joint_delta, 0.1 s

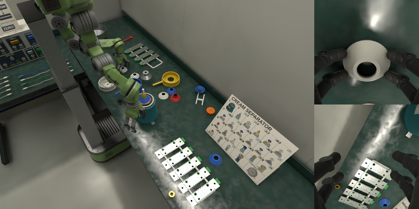R joints 90 -9 81 38 126 140 5, 82 -642 1052, 0 0 -100, 86 51 0, 79, tips 19 -47 147, 18 48 147, -18 48 147, -18 -48 147. L joints -25 -19 20 84 148 103 8, 341 73 786, 0 0 -100, 97 26 0, 56, tips 19 36 137, 18 -36 137, -18 -37 137, -18 36 137. Torso joints 837. Base. Camera -152 -1212 1919, 35 54 -77, 83 -56 -2

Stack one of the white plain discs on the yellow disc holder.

R500500500500500500500499t500500500i500500500m500500500r500500500 L500500499499501499500504t500503504i500498503m500498503r500503504 B500500500
